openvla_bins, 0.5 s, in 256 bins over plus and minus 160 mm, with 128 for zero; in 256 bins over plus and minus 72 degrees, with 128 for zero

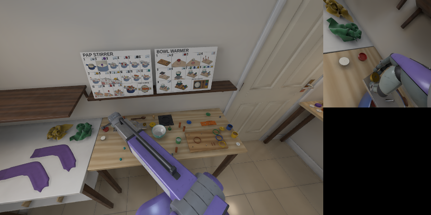R -368 156 976, 0 73 69, -56 -57 61, 30, tips 15 25 122, 24 70 123, 7 70 123, -9 31 78, -18 33 70. Base. Camera 892, 0 -73 -69

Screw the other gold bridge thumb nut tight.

128 128 128 128 128 127 54 128 132 128 128 125 128 128 124 127 128 128 128 128 128 128 128 128 128
